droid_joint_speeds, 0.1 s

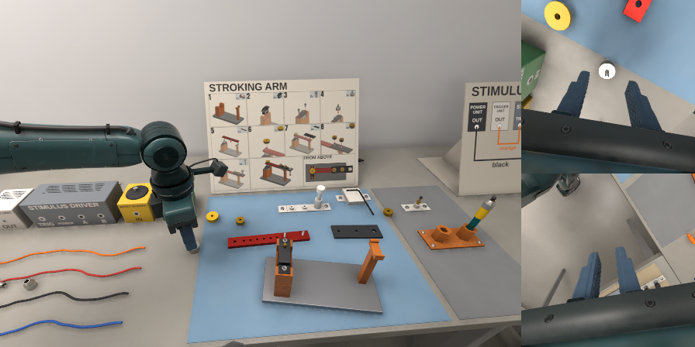R joints 55 135 -34 137 -52 91 -49, 179 -395 1079, 0 1 -100, 89 -45 0, 20. L joints 102 31 -109 103 97 -75 -7, 443 105 908, 1 -1 -100, -97 -24 -1, 46. Torso joints 360. Base. Head -6 37. Camera 115 -9 1302, 79 -8 -60, -10 -100 0

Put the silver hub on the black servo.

[0.03, 0.03, -0.03, 0.01, 0.00, 0.00, -0.03, 0.82, 0.01, 0.00, 0.00, 0.03, 0.00, 0.00, 0.02, 0.58, 0.000, 0.000, 0.000, 0.00, 0.00, 0.00]
